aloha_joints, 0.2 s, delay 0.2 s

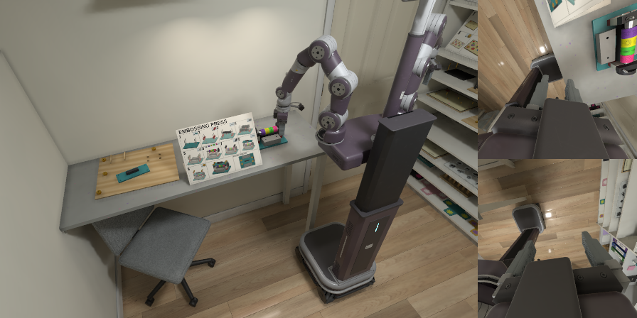R joints 59 9 4 115 0 52 -59, 230 -471 329, 0 0 -100, 0 -100 0, 94. L joints 34 -6 34 124 0 28 25, 266 327 227, 0 0 -100, 86 -50 0, 36. Torso joints 906. Base. Camera -841 912 1094, 73 -22 -65, -34 -94 -5
[0.599, -0.101, 0.587, 2.161, 0.007, 0.494, 0.440, 0.38, 1.028, 0.156, 0.073, 2.007, -0.001, 0.905, -1.028, 1.00, 0.906, 0.000, 0.000, 0.000]

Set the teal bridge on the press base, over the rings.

[0.607, -0.095, 0.587, 2.155, 0.010, 0.495, 0.429, 0.38, 1.024, 0.148, 0.073, 2.015, -0.002, 0.904, -1.023, 1.00, 0.906, 0.003, 0.030, 0.000]
